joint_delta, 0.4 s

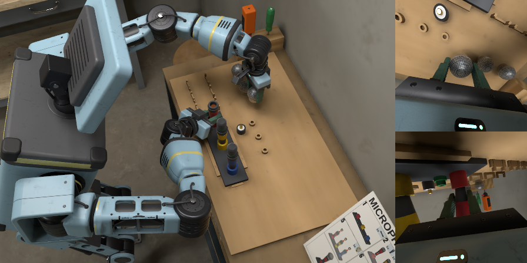R joints 110 11 -103 110 13 -59 86, 508 132 76, 68 57 -46, -65 76 -1, 28. L joints 127 17 -109 53 -73 84 -129, 659 179 103, 0 0 -100, -30 95 0, 50. Torso joints 405. Base. Camera 414 -749 1291, 2 56 -83, 99 -13 -6

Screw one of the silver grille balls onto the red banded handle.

R498501499498499501501472 L539531485589517496623490 T501
